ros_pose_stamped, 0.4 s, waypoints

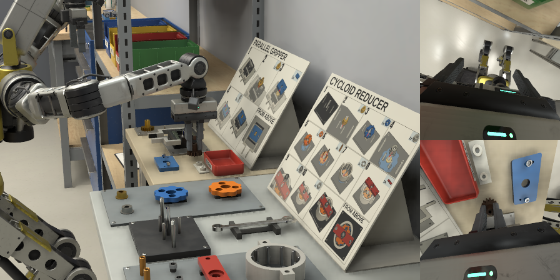R 424 -464 38, 0 0 -100, -99 14 0, 15. L 255 114 224, 0 0 -100, 0 -100 0, 110. Base. Camera -194 -2085 584, 36 89 -29, 92 -38 -1
right_pose: {position: {x: 0.4238, y: -0.4642, z: 0.0378}, orientation: {x: 0.657, y: -0.754, z: 0.001, w: 0.000}}
right_gripper: {position: 0.0153}
left_pose: {position: {x: 0.2551, y: 0.1137, z: 0.2237}, orientation: {x: 1.000, y: 0.000, z: 0.000, w: 0.000}}
left_gripper: {position: 0.1100}
base: {forward: 0.0000, left: 0.0000, turn_left: 0.000}

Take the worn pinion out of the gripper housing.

right_pose: {position: {x: 0.4244, y: -0.4637, z: 0.0271}, orientation: {x: 0.656, y: -0.755, z: -0.002, w: -0.008}}
right_gripper: {position: 0.0004}
left_pose: {position: {x: 0.2553, y: 0.1135, z: 0.2237}, orientation: {x: 1.000, y: 0.000, z: 0.000, w: 0.000}}
base: {forward: -0.0002, left: 0.0001, turn_left: 0.000}
